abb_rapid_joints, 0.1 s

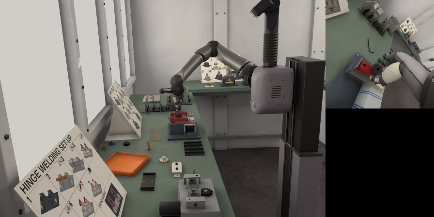R joints 132 30 30 99 -77 -85 145, 482 -249 967, 0 0 -100, -16 -99 0, 30, tips 13 18 105, 21 61 106, 3 59 105, -8 36 46. Torso joints 772. Base. Camera 508 1406 1403, 4 -97 -25, -100 -2 -5
MoveAbsJ [132.0,30.0,30.0,98.9,-77.3,-85.2,145.4], vmax, fine, tool0;
g_MoveTo 29.7;
Set_thumb [12.9,17.7,104.7];
Set_index [21.5,60.8,105.9];
Set_middle [3.2,59.2,105.0];
Set_ring [-8.5,35.9,46.3];
Set_torso [772.1];
Set_base [0.0,0.0,0.0];

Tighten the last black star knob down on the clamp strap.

MoveAbsJ [137.8,35.7,27.6,110.8,-92.4,-76.0,131.6], vmax, fine, tool0;
g_MoveTo 43.7;
Set_thumb [12.9,10.6,104.2];
Set_index [21.0,67.2,105.4];
Set_middle [3.7,68.1,105.0];
Set_ring [-8.5,34.9,49.8];
Set_base [0.1,0.2,0.0];
